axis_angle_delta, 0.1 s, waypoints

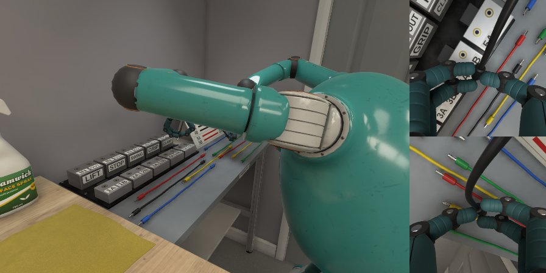R 462 -100 930, 29 -3 -96, 72 -66 24, 1, tips 0 -10 129, 12 11 131, -12 6 130. L 551 109 964, 24 -21 -95, -71 -70 -2, 3, tips 0 11 129, 12 -10 130, -12 -8 129. Base. Camera -106 659 1262, 65 -69 -33, -72 -69 3

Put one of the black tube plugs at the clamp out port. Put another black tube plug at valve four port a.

right position: 1.7 3.8 1.5; rotation: 0.75 -0.32 -0.58 19.8; gripper: 0.0; thumb: 0.0 1.1 -0.7; index: 0.0 -1.9 -1.6; middle: 0.0 0.5 0.4
left position: 8.8 -2.6 0.7; rotation: -0.90 -0.44 0.02 21.2; gripper: 0.0; thumb: 0.0 -1.7 -1.2; index: 0.0 1.4 -0.9; middle: 0.0 1.0 -0.4
base: 0.0 0.0 0.0
